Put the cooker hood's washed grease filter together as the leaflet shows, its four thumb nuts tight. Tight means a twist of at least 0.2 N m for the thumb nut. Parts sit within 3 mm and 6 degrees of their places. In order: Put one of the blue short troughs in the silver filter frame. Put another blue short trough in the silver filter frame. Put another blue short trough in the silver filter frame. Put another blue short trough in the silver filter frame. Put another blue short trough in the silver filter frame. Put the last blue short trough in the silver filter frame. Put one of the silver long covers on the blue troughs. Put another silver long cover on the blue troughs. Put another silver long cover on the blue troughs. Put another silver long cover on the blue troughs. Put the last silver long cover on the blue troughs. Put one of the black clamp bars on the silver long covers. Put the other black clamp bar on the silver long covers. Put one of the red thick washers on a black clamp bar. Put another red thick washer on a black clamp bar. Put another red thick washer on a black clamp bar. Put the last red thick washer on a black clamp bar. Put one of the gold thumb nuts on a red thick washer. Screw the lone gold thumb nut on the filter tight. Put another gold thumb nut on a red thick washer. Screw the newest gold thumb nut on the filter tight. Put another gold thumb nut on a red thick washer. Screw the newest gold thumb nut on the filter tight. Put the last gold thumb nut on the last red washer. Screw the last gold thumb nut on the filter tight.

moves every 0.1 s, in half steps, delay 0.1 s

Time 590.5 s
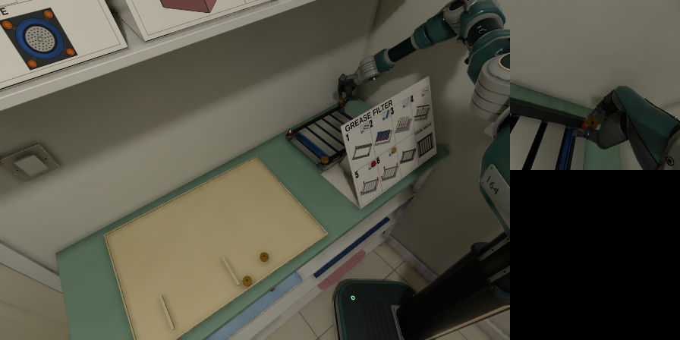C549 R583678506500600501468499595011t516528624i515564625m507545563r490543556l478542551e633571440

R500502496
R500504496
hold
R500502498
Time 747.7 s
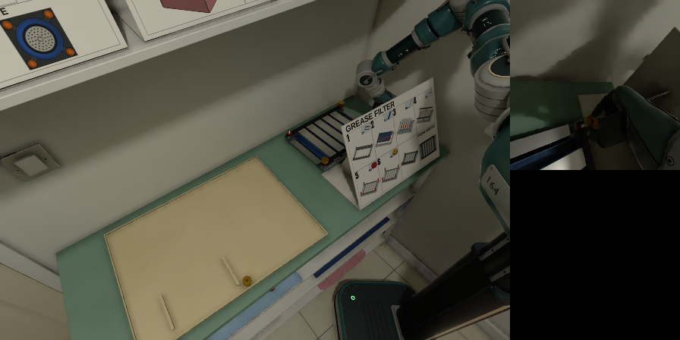C549 R612673465500600499599500487010t515529624i515565625m507545563r490543556l478542551e633564440

hold
hold
R500504498
R500510498
R500512498
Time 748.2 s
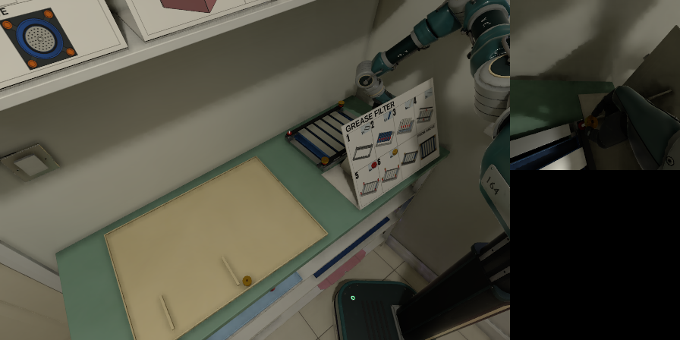C549 R612674465500600499599500487010t515529624i515565625m507545563r490543556l478542551e633564440

R502514498
R502512498
R500508498
R500506496
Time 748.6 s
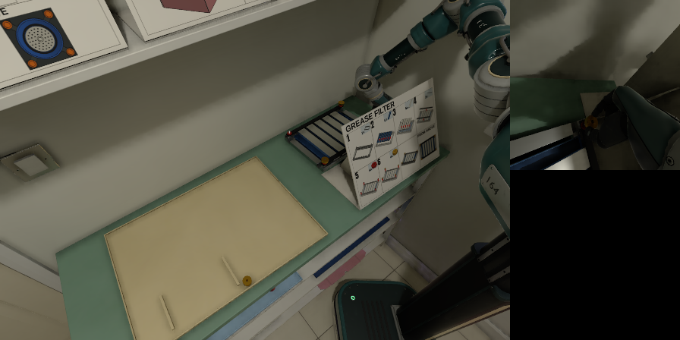C549 R612677465500600499599500487010t515529624i515565625m507545563r490543556l478542551e630566440

R500504496
hold
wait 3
R498500498
R498502496
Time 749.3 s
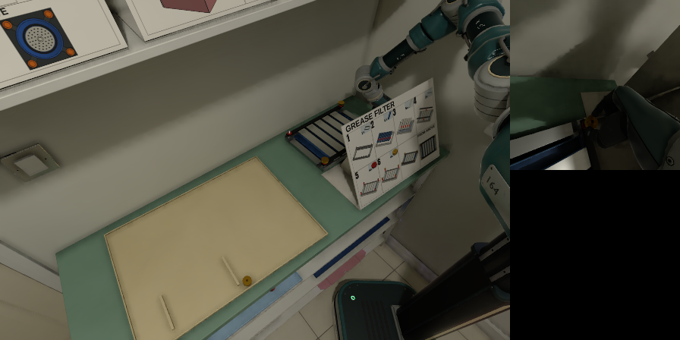C549 R612678465500600499599500487010t515529624i515565625m507545563r490543556l478542551e630566441

R500502496
R502502498
R500502498t501510498
R500502498
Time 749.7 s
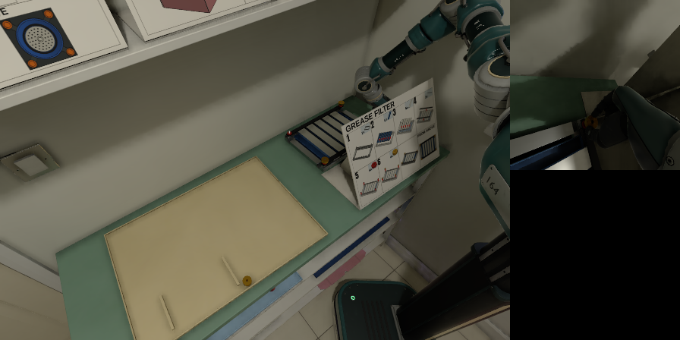C549 R612679465500600499599500487008t515531624i515563625m507545563r490543555l478542551e629566441

R500502498
R500502498i501490497
R500504498
hold
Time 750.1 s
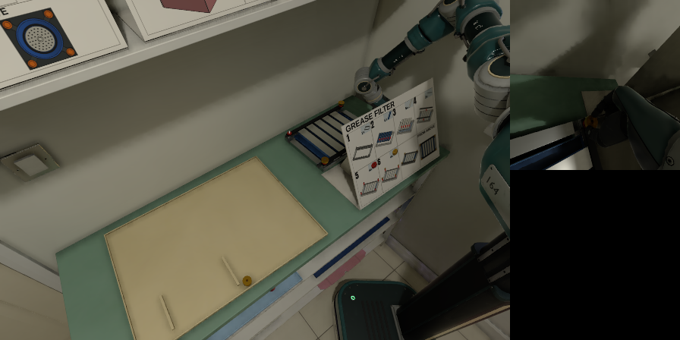C549 R612680465500600499599500487008t515531624i515563625m507545563r490543555l478542551e628567441

R500502496
R500504498
R500504498
R500502498
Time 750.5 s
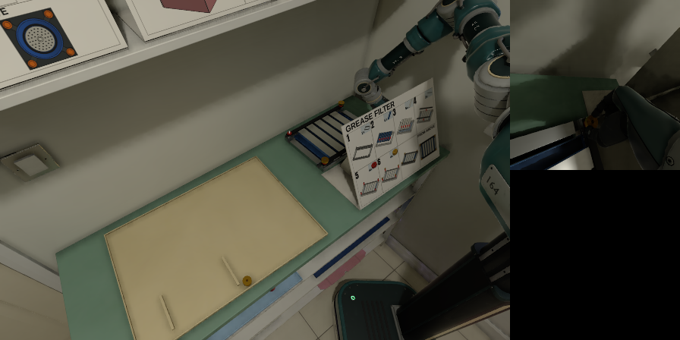C549 R612681465500600499599500487008t515531624i515564625m507545563r490543555l478542551e628567441

R500498498
hold
hold
hold
hold
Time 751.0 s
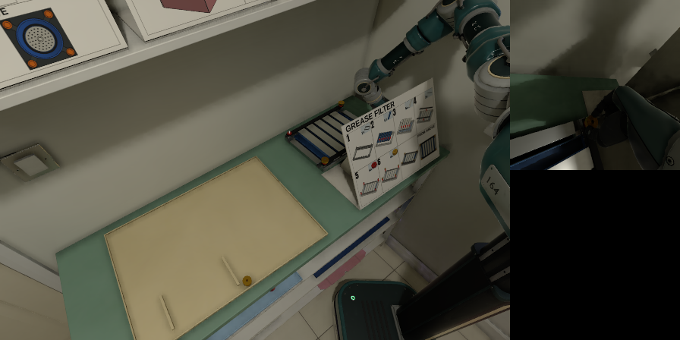C549 R612680465500600499599500487008t515531624i515564625m507545563r490543555l478542551e628567441

hold
Rt501505499i501495499m500500501r500500501l500500501
Rt500496500i500504500m500500502r500499502
Rt498495500i501505500m500500503l500499502
Rt493497500i506503500m500500503r500499502
Rt488502500i511498500r500500502l501499502
Rt486506500i513494500m500500502r500500502
Rt491508500i509492500r500500502l500500502
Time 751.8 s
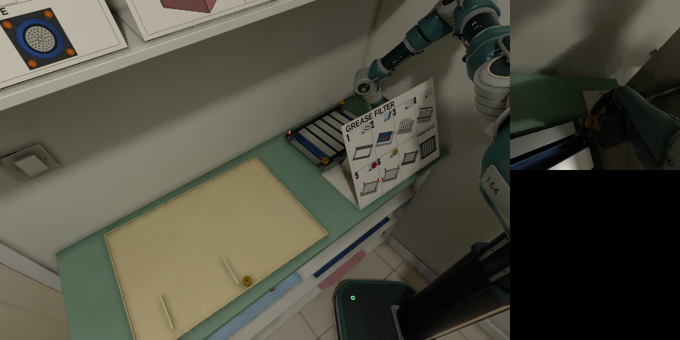C549 R612680465500600499599500487014t508527624i521567625m507545566r490542558l478541553e628567441

Rt499509500i502492499m500500502
Rt507511499i496490498l500500501
Rt510511499i494489497r500500501
Rt511508499i495492497
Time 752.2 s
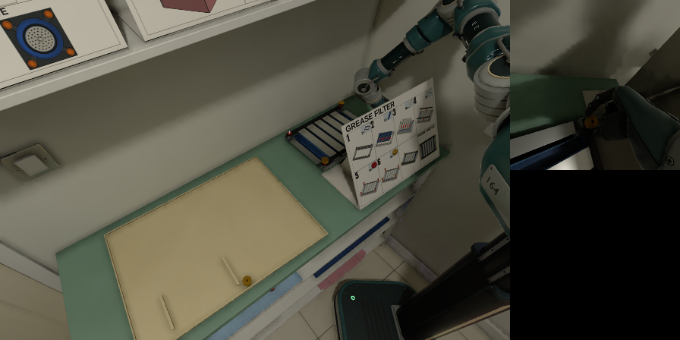C549 R612680465500600499599500487001t500536625i529559625m507545568r490542560l479541555e628567441

Ri495492497
Rt511507499
Rt511508498i494492497m500500501l500500501
Rt512509497
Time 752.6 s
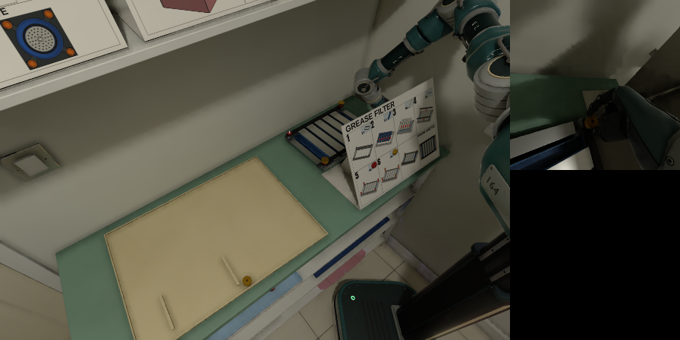C549 R612680465500600499599500487003t503534625i526560625m507545569r490542561l479541555e628567441

Rt512510497i494492496
Rt512511496i495491496
Ri496490496
Rt509513496i497489496
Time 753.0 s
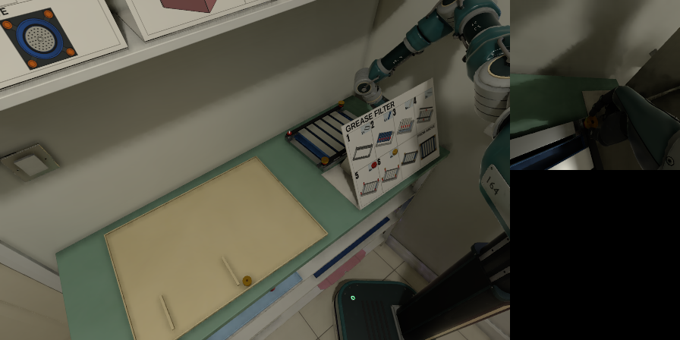C549 R612681465500600499599500487009t509530625i519564625m507545570r490542561l479541556e628567441

Rt503500500i497500500
Rt502497500i499503500
Ri501503500r500500501
R500498498500500502500t496498499i504502499
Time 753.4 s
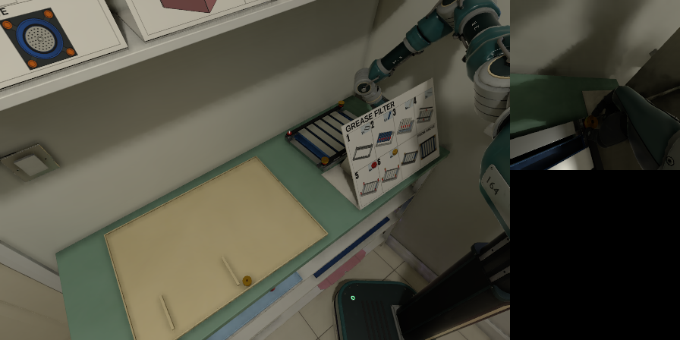C549 R612681465500600499599499487012t514528625i515566625m507545570r490542561l479541556e628567441

Rt490501500i509499500
Rt486505500i512495500
R500500496t488507500i511493500
Rt496509499i505492499
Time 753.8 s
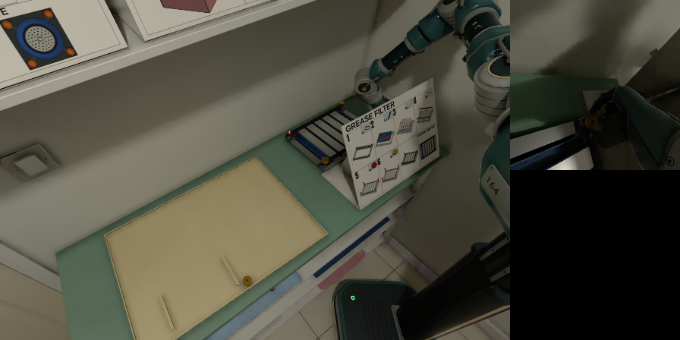C549 R612680465499600499599500487012t505528625i524566625m507545570r490542562l479541556e628567441

Rt504510499i499491498
Rt509512499i494489497
R500498498t510508500i494491498
Rt510507500
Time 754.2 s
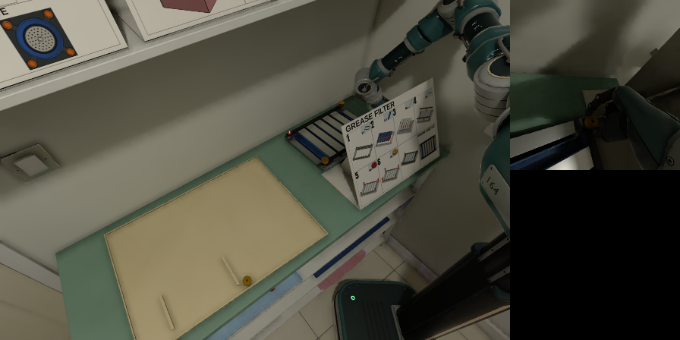C549 R612681464499600499599500487001t501536624i529559624m507545570r490542562l479541556e628567441

Rt510507499i495492497
Rt511508498
Rt511508497i494492496
Rt512509497i494491496
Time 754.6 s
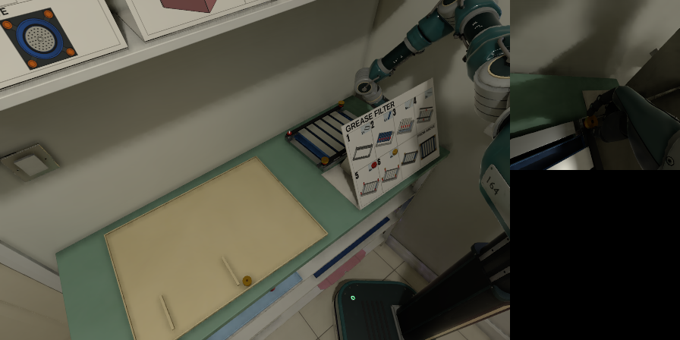C549 R612680465500600499599500487004t503534625i525561625m507545570r490542562l479541556e628567441

Rt512510497i494490496
Rt511511497
Rt510513496i497489496
Rt504501499i497499499
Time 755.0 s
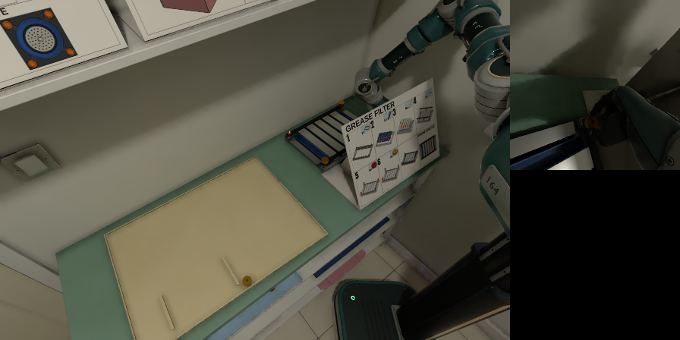C549 R612681465500600499599500487009t510530625i518564625m507545570r490542562l479541556e628567441

Rt503499499i498502499
Rt502497500i500503500
Rt499498500i503502500
Rt493500500i508499500
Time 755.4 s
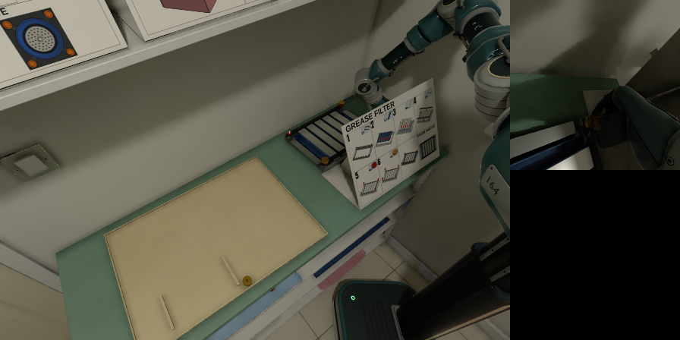C549 R612681465500600499599500487013t514528624i515568625m507545570r490542562l479541556e628567441

Rt487504500i512496500
Rt486507500i512493500
Rt492508500i507493500
Rt501509500i500491499
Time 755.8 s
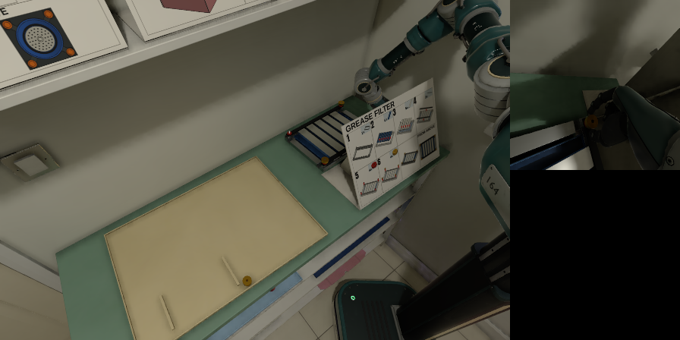C549 R612681465500600499599500487010t502530625i528565625m507545570r490542562l479541556e628567441

Rt508511499i495489498
Rt510511498i494488496
Rt510508499i494491497
Rt510507499
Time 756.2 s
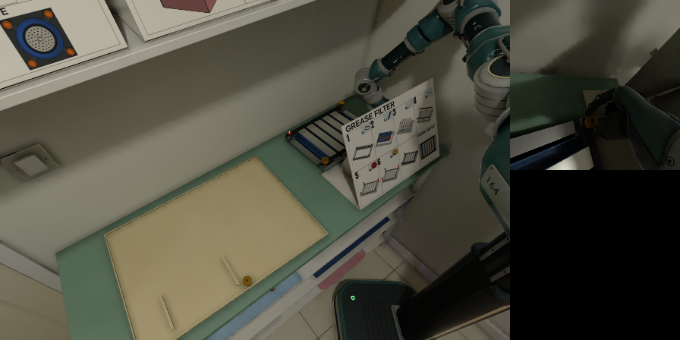C549 R612681465500600499599500487001t501536625i528559625m507545570r490542562l479541556e628567441

Rt511508499
Rt512508498i495492496
Rt512509497i494492496
Rt512510497i493491496
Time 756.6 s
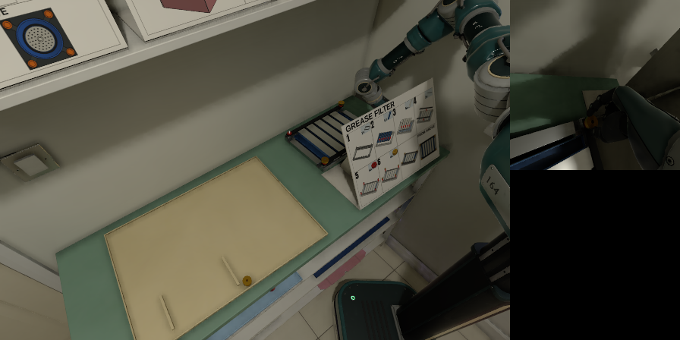C549 R612681465500600499599500487004t504533625i526561625m507545570r490542562l479541556e628567441

Rt512511497i494490496
Ri496489496
Rt510513496i498488496
Rt504500499i498500499
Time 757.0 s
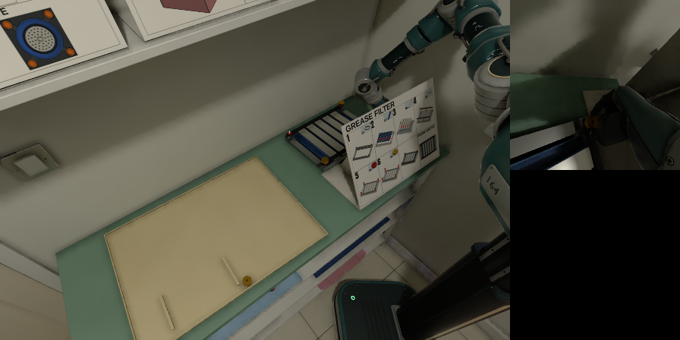C549 R612681465500600499599500487010t511530625i517565625m507545570r490542562l479541556e628567441

Rt502497499i499503499
Rt500497499i501502499
Rt495499500i505501500
R500500498t489502500i510497500
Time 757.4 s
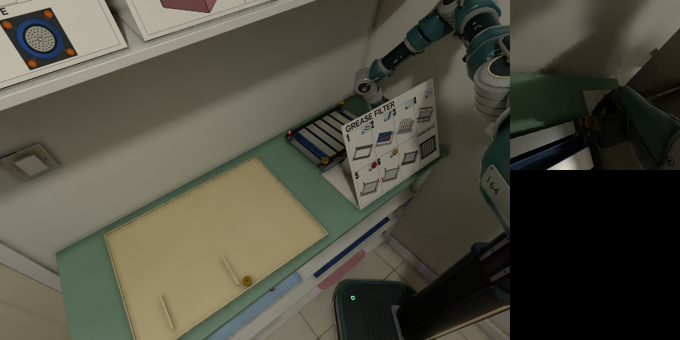C549 R612681465500600499599500487014t514527624i516568624m507545570r490542562l479541556e628567441

Rt486506500i513494500
Rt490508500i510492500
Rt497509500i503492500
Rt505510499i497490498
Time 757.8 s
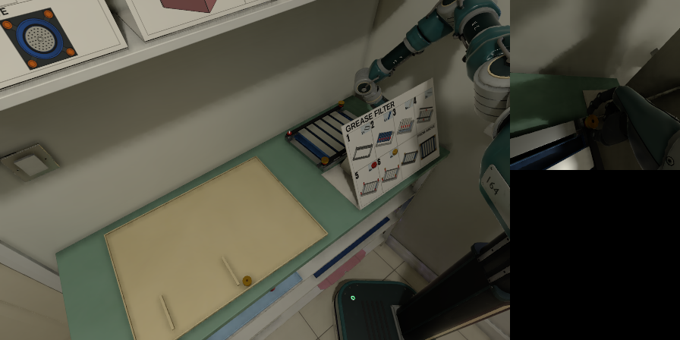C549 R612681465499600499599500487007t501531624i529563625m507545570r490542562l479541556e628567441

Rt509511499i494489497
Rt510508499i494491497
Rt510508499
Rt511508499i495492497
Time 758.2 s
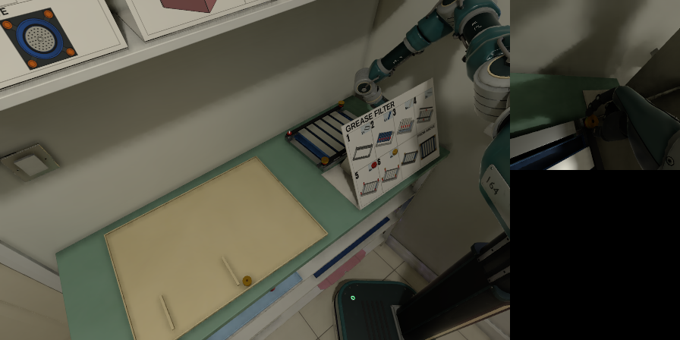C549 R612681465500600499599500487002t502535625i528559625m507545570r490542562l479541556e628567441

Rt511508498i494492496
Rt512509497
Rt512510497i494491496
Rt512511497i495490497
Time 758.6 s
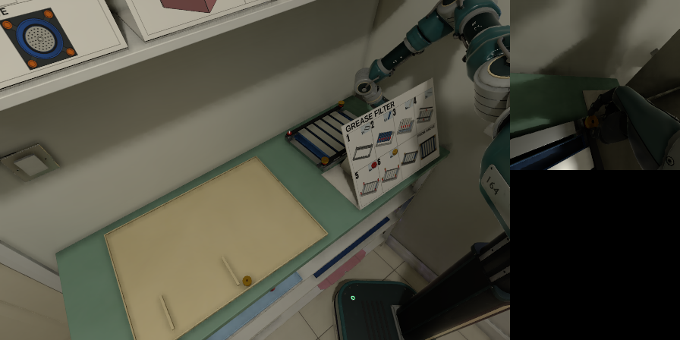C549 R612681465500600499599500487006t505532625i524563625m507545570r490542562l479541556e628567441

Rt511512497i495489497
Rt510513496
Rt504501499i497499499
Rt501498499i498501499
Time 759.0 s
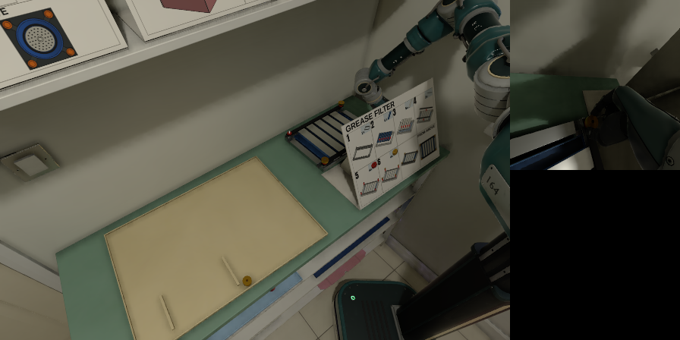C549 R612681465500600499599500487010t513530625i517566626m507545570r490542562l479541556e628567441

Rt500497499i500502499
Rt497499499i503501499
Rt491501500i508499500
Rt487505500i513495500
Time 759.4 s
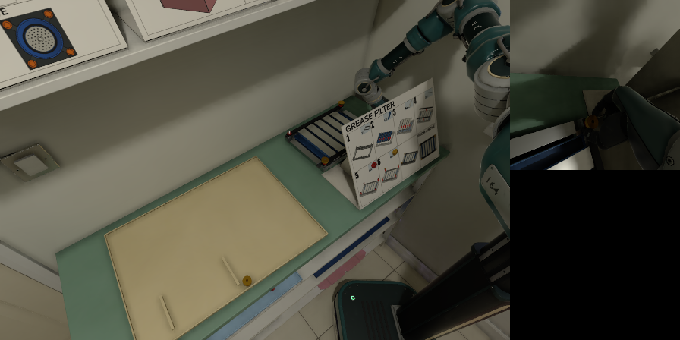C549 R612681465500600499599500487014t514527624i516568625m507545570r490542562l479541556e628567441

Rt487507500i512493500
Rt494508500i506492500
Rt502509500i499491499
Rt508511499i494489497
